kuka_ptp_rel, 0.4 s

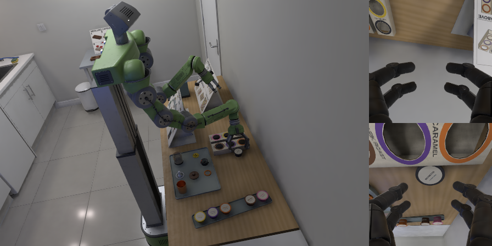R joints -23 21 17 50 114 121 160, 540 -119 72, 0 -45 -89, 100 0 0, 76, tips 18 -46 147, 18 46 147, -18 46 147, -18 -46 147. L joints 6 -31 63 97 136 123 50, 499 247 292, 50 7 -86, -15 99 0, 46, tips 19 31 131, 18 -31 131, -18 -31 131, -18 31 131. Torso joints 827. Base. Camera 257 -1237 1203, -1 79 -61, 98 -11 -15

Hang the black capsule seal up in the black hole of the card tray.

R: PTP_REL {A1 0.22, A2 0.00, A3 -0.12, A4 -0.01, A5 0.15, A6 -0.30, A7 0.02}
R: GRIP(76.4)
